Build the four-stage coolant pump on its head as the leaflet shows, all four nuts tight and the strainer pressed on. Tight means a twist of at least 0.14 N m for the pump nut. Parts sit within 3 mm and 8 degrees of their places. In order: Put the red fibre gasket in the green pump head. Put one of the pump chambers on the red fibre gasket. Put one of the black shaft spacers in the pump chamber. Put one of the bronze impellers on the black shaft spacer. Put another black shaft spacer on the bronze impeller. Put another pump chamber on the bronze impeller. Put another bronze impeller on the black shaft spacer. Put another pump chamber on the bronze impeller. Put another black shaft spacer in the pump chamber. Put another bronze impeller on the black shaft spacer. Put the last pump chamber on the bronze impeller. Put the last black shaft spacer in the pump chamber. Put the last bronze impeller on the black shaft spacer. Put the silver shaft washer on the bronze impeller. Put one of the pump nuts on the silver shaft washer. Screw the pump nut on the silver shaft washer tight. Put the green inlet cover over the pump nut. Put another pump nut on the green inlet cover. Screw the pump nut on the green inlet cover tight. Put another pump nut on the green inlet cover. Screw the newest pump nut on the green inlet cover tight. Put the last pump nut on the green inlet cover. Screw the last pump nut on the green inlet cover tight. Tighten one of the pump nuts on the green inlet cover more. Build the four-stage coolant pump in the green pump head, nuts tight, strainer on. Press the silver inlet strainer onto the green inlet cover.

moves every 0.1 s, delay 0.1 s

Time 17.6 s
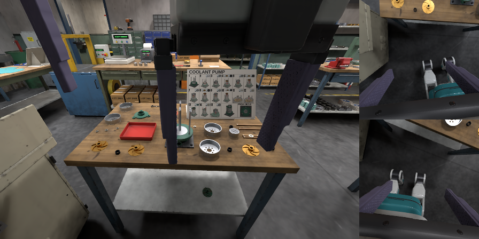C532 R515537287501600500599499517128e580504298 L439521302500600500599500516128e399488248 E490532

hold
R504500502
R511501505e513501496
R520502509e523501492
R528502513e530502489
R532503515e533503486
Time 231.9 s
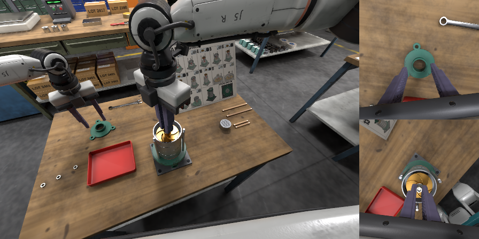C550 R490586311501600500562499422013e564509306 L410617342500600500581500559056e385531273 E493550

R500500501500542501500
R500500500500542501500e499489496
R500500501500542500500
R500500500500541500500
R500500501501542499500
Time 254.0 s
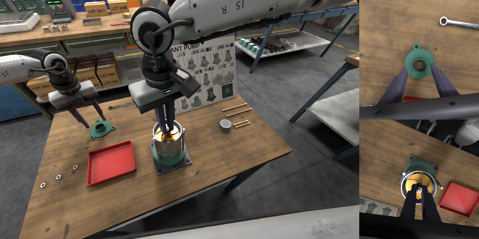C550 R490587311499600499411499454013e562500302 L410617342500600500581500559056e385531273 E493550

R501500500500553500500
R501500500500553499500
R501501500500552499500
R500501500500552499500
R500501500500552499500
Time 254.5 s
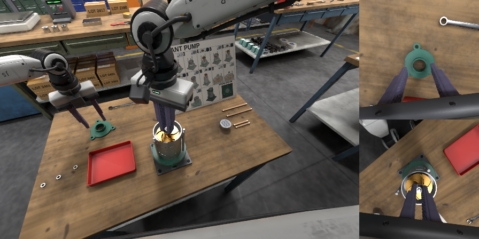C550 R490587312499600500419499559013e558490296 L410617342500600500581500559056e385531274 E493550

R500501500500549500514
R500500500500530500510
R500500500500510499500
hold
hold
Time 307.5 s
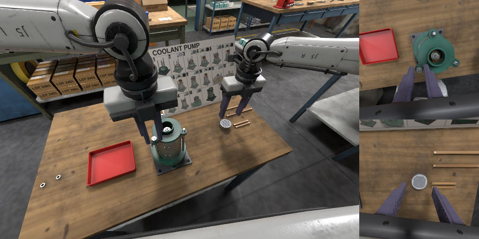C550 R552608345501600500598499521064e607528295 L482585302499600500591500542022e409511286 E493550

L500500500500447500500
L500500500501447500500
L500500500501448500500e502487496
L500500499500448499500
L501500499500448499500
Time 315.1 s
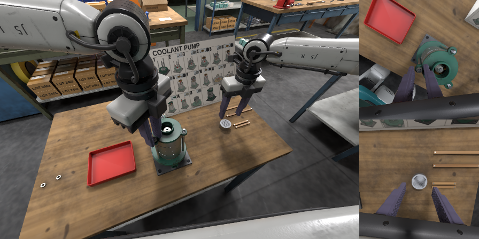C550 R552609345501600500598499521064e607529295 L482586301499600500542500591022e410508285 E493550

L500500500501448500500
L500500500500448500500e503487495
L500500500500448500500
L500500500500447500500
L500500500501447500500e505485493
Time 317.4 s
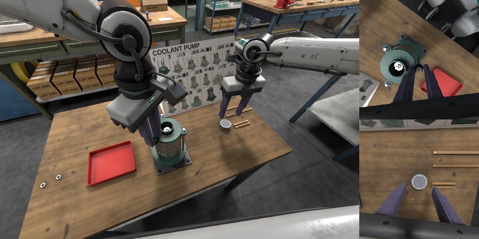C550 R552608345501600500598499521064e607529295 L482586302500600499453500412022e422482272 E493550

hold
hold
L500500499501504500500
L500500499500523500500
L500500499500542500500
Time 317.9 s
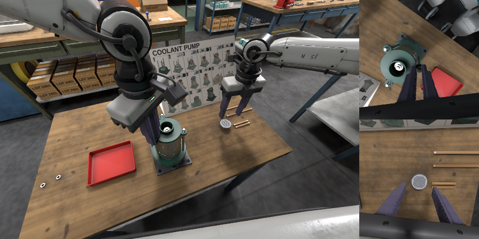C550 R552609345501600500598499521064e607529295 L482586302500600500451500413012e422482272 E493550

L500500499500551500500
L500500499499553500500
L500500499499553500500
L500501499500552500500
L500501499500552500500e493514507
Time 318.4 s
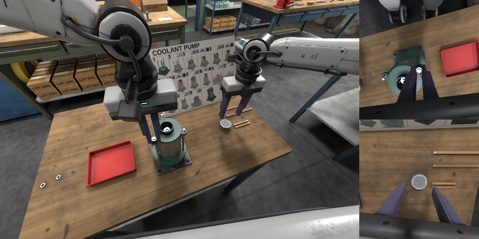C550 R552609345500600500598499521064e607528295 L482586301500600500400500496012e415493279 E493550

L500500499499552500500
L500500499499552500500
L499500499499553500500
L499500499500553500500e495513506
L499500499500552500500
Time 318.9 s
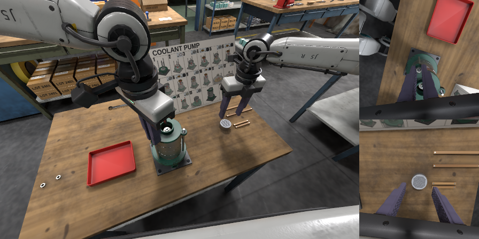C550 R552608345500600500598499521064e607528295 L482586301500600500435500576012e412500282 E493550

L499500499499552500500
L499500499499553501500e498511504
L499500500500553501500
L499500500500552500500
L499500500500552500500
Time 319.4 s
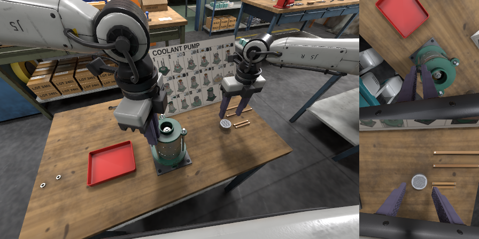C550 R552609345500600500598499521064e607528295 L482586301500600501539500592012e409508285 E493550

L499500500500552500500e499509503
L499500500500552501500
L499500500500552501500
L500500500500553500500
L500500500500553500500e500508503
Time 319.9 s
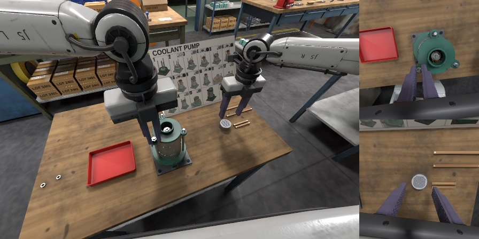C550 R552609345500600500598499521064e607529295 L482586302500600501596500527012e408513286 E493550

L500500500500552500500
L500500500500552500500
L500500500500553500500
L500500500500549501515e501505502
L500500500500530501510
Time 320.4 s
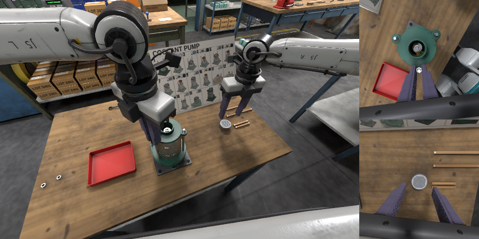C550 R552609345501600500598499521064e607529295 L482586302500600500567500426012e408519288 E493550

L500500500500510500500
hold
L500500500500500500500
hold
L500500500500496500500
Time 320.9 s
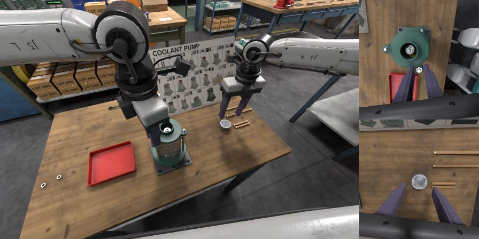C550 R552609345501600500598499521064e607529295 L482586302500600500553500415022e408519288 E493550

L500500500500477500500
L500500500500458500500
L500500500500449500500e501491497
L501500500500448500500
L501500500500448500500
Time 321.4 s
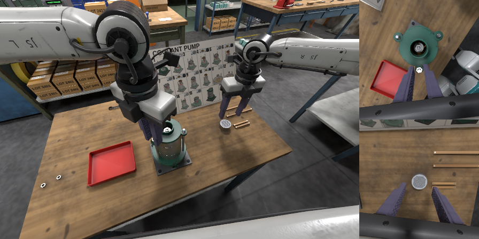C550 R552608345501600500598499521064e607529295 L482586302500600500593500464022e409515287 E493550

L500500500500447500500e500489497
L500500500500447500500
L500500500500448500500
L500500500501448500500
L500499500501447500500e501488496
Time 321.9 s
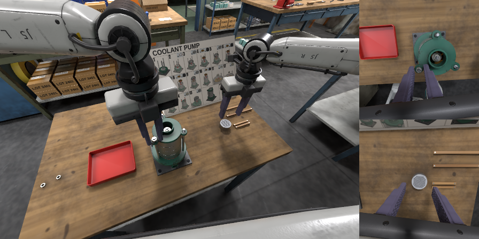C550 R552608345501600500598499521064e607529295 L482586302499600500586501551022e409511286 E493550

L500500500500447499500
L500500500500448499500
L500500500500448500500e503487495
L500500500500448500500
L500499500500448500500
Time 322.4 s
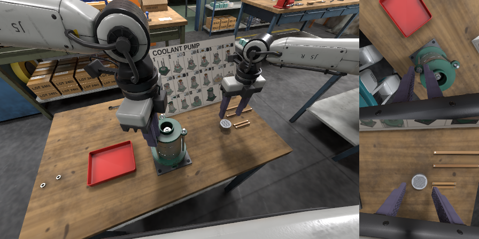C550 R552609345501600500598499521064e607529295 L482586301499600500503500600022e410505284 E493550

L500499500500447500500e504486495
L500500500500447500500
L501500500501448500500
L500500500501448500500
L500500500500448500500e507484492
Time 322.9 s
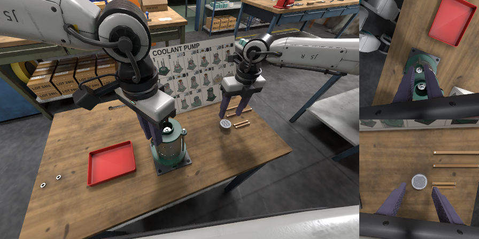C550 R552609345501600500598499521064e607529295 L482586301499600500417500556022e413498281 E493550

L500500500500448500500
L500500500500447500500
L500500500500447500500
L500500500500448500500
L500500500500448500500e513482490
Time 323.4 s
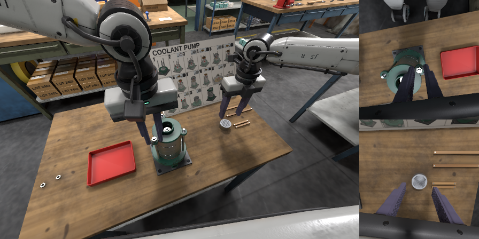C550 R552608345501600500598499521064e607528295 L482586301500600499413500451022e418488276 E493550

L500500500500451500500
L500500500500470500500
L500500500500490500500
hold
hold
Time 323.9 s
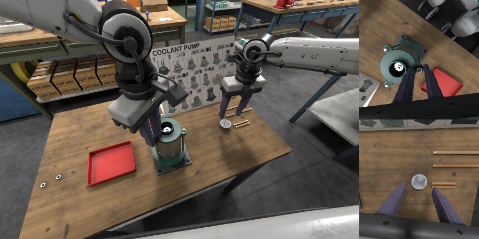C550 R552609345501600500598499521064e607529295 L482586302500600500454500411022e422483273 E493550

L500500500500501500487
hold
hold
hold
L500500500500504500500
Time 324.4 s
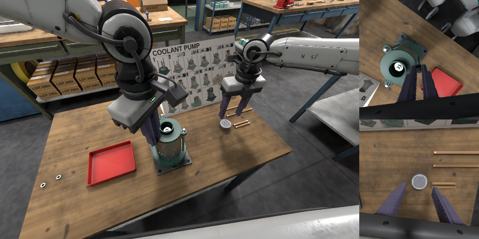C550 R552609345501600500598499521064e607529295 L482586302500600500453500412012e422483273 E493550

L500500500500522500500
L500500500500542500497
L500500500500551500506
L500500500500552500500
L500500500500552500500
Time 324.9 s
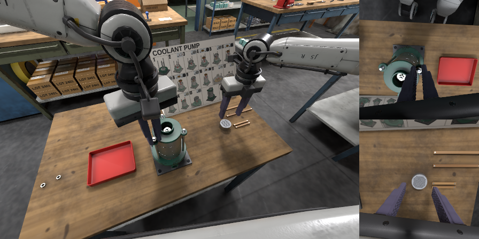C550 R552609345501600500598499521064e607529295 L482586301500600500410500457013e418489276 E493550

L500500500500552500500
L500500500500552500500e492513506
L500500500499553500500
L499500500499553500500
L499500500500552500500
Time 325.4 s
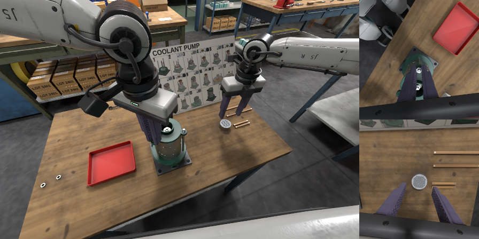C550 R552609345500600500598499521064e607529295 L482586301499600500416499554012e413497281 E493550

L500500500500552500500e495511504
L500500500500552500500
L500500500499552500500
L499500500499553500500
L499500500500553500500e497510503
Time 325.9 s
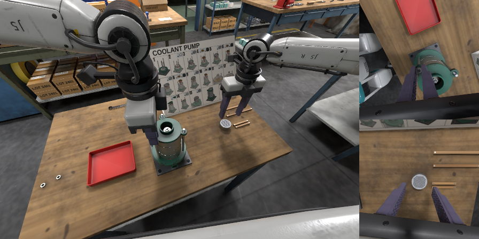C550 R552609345500600500598499521064e607529295 L482586301499600500510500600012e410506284 E493550

L500500500500552500500
L500500500500552500500
L500500500500553500500
L500500500500553500500e499508503
L500500500500552500500
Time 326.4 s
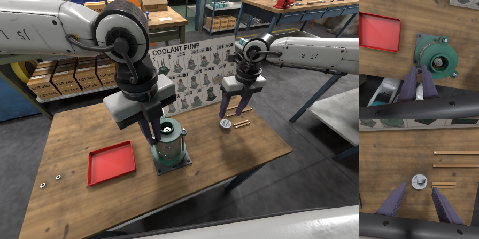C550 R552609345500600500598499521064e607529295 L482586302500600501589500545012e409512286 E493550

L500500500500552500500
L500500500500552501500
L500500500500553501500e501507502
L500500500500553500500
L500500500500552500500
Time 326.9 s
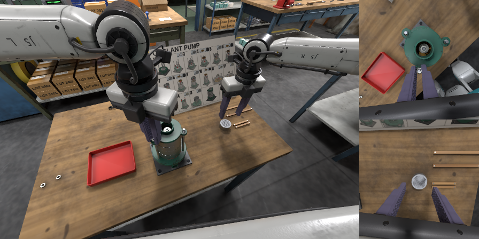C550 R552608345501600500598499521064e607528295 L482586302500600500586500448012e408517287 E493550

L499500500500548500515
L499500500500530500510
L499500500500511501500
hold
hold
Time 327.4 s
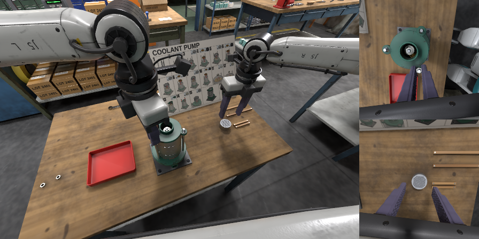C550 R552608345500600500598499521064e607528295 L482586302500600500552500415022e408520288 E493550

hold
L501500500500496500500
L501500500500478500500e500493499
L500500500500460500500
L500500499500452500500
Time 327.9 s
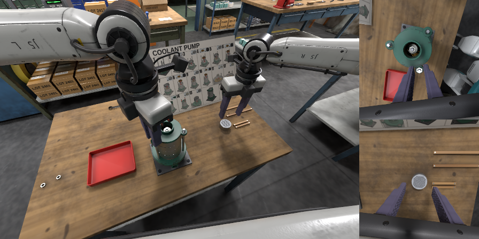C550 R552609345501600500598499521064e607529295 L482587302500600500577501436022e408518288 E493550

L500500499500451499500
L500500500500450499500e500490497
L500500500500450500500
L500500500500451500500
L500500500500451500500
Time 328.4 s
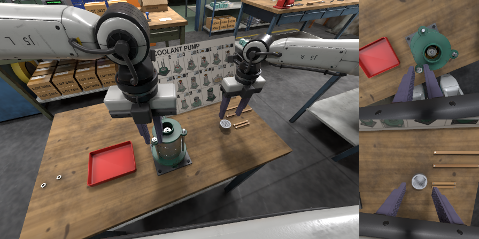C550 R552609345501600500598499521064e607529295 L482587302500600500599500516022e408515287 E493550

L500500500500450500500e502489496
L500501500500450500500
L500500501500451500500
L500499500500451500500
L500499500500450500500e502487496
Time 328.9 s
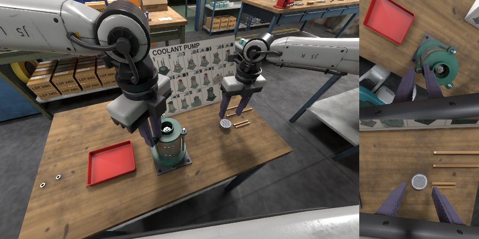C550 R552608345501600500598499521064e607528295 L482586301499600500544500590022e409509285 E493550

L500499500501450500500
L500500500501450500500
L500500500500451500500
L501500500500451499500e504487495
L501500500500451500500
